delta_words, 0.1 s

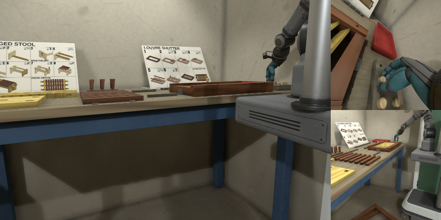R 525 54 1096, 0 100 1, 13 -1 99, 18, tips 13 23 104, 18 54 105, 3 53 106. Base. Camera 893, 0 17 99, 100 2 0

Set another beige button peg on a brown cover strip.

R close 8t500504500i500495500m500494500 B500500500
